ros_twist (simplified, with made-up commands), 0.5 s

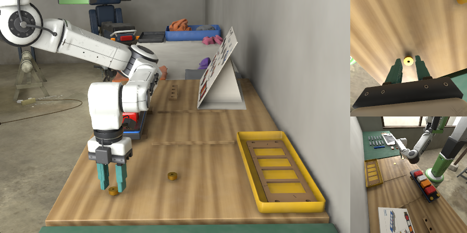R 595 -99 28, 0 0 -100, 100 -9 0, 36. Base. Camera 937 -939 533, -20 92 -35, 98 20 -3

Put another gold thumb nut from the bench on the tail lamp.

twist: {linear: {x: 0.000, y: 0.000, z: -0.017}, angular: {x: -0.01, y: 0.02, z: 0.00}}
gripper: {position: 0.000}
cmd_vel: {linear: {x: 0.000, y: 0.000}, angular: {z: 0.000}}
